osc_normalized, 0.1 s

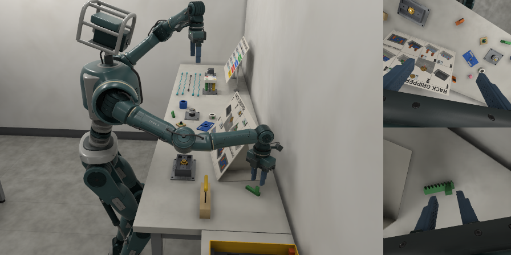R 592 -440 73, 0 0 -100, 48 -88 0, 34. L 417 4 468, 0 0 -100, 0 100 0, 110. Base. Camera 107 -1448 851, 18 87 -45, 98 -19 2

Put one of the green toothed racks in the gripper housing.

[-0.001, -0.002, -0.004, 0.000, 0.000, 0.000, 0.39, 0.000, 0.000, 0.000, 0.000, 0.000, 0.000, -1.00, 0.000, 0.000, 0.000]
